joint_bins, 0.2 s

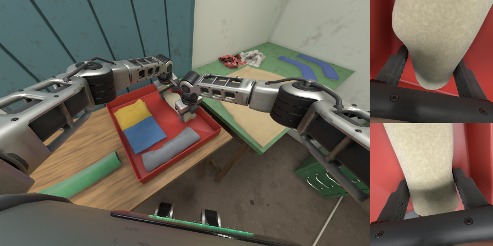R joints 77 0 -97 62 74 -71 23, 513 52 825, 16 5 -99, 68 -73 7, 62. L joints 78 11 -98 34 82 -64 -109, 651 184 824, 24 8 -97, -68 72 -11, 63. Torso joints 412. Base. Head 8 52. Camera 114 10 1278, 61 9 -79, 14 -99 0

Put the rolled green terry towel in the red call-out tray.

130 129 129 130 129 126 129 158 130 130 128 132 128 126 130 156 128 128 128 128 128 128
